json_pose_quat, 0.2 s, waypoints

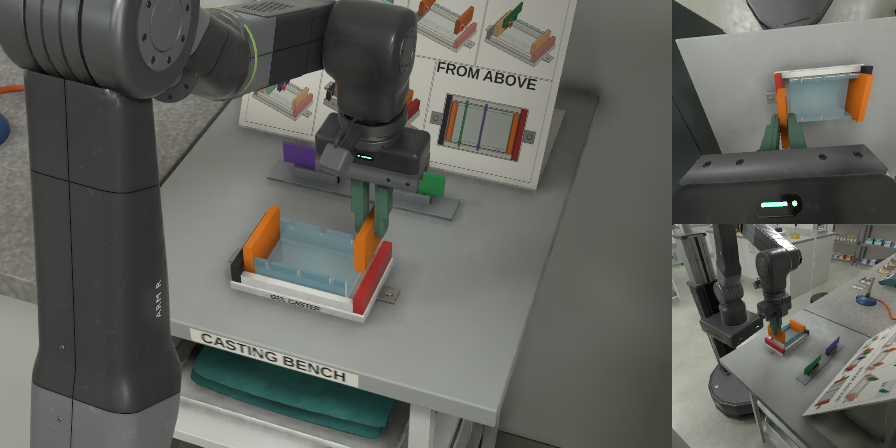R 485 -145 97, 0 0 -100, 14 99 0, 11. Camera -337 -301 815, 74 18 -65, 22 -98 -1
{"arm": {"position": [0.485, -0.145, 0.097], "rotation": [0.001, 0.069, 0.998, 0.000], "gripper": 0.011}}

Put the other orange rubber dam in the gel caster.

{"arm": {"position": [0.479, -0.136, 0.091], "rotation": [0.001, 0.069, 0.998, 0.001], "gripper": 0.008}}
